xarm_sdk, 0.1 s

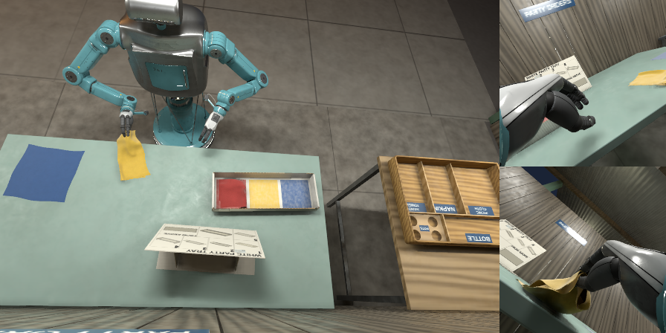R 466 -165 873, 96 11 -27, 27 4 96, 0, tips 15 37 125, 20 49 125, 4 48 126. L 473 196 904, 38 -42 -82, -89 10 -45, 27, tips 15 -26 124, 21 -68 125, 4 -68 125. Base. Camera 1164 285 2076, -42 11 -90, -1 99 13
right.set_servo_cartesian([465.9, -164.6, 872.9, 105.7, 0.4, 96.4])
right.set_gripper_position(0)
right.move_thumb(14.8, 36.7, 125.2)
right.move_index(20.2, 49.5, 125.3)
right.move_middle(4.3, 47.8, 125.8)
left.set_servo_cartesian([472.7, 196.2, 904.1, -151.1, -19.8, -106.7])
left.set_gripper_position(236)
left.move_thumb(15.2, -26.0, 124.4)
left.move_index(21.0, -67.5, 125.2)
left.move_middle(3.9, -67.7, 125.1)
base.move(0.0, 0.0, 0.0)

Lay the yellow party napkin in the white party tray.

right.set_servo_cartesian([481.5, -162.4, 898.1, 114.3, 0.3, 98.2])
right.move_thumb(17.2, 57.0, 117.7)
right.move_index(19.6, 37.7, 120.3)
right.move_middle(4.8, 40.9, 122.2)
left.set_servo_cartesian([473.7, 198.5, 909.7, -151.5, -18.4, -108.1])
left.move_thumb(15.3, -25.6, 124.5)
left.move_index(21.0, -68.1, 124.6)
left.move_middle(4.6, -67.9, 125.7)
base.move(0.0, -0.1, 0.0)
